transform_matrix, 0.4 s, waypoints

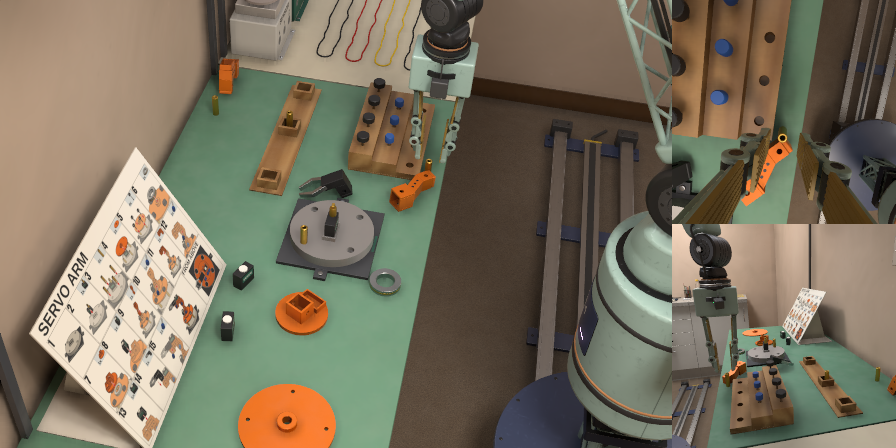R 490 -254 85, 0 1 -100, -100 0 0, 38. Base. Camera 419 1253 1339, 12 -70 -71, -98 -21 4
matrix: 0.004 -1.000 -0.001 0.490 -1.000 -0.004 0.006 -0.254 -0.006 0.001 -1.000 0.085; gripper: 0.038
base: 0.000 0.000 0.000

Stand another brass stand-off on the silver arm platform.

matrix: -0.003 -1.000 0.002 0.494 -1.000 0.003 -0.001 -0.255 0.001 -0.002 -1.000 0.048
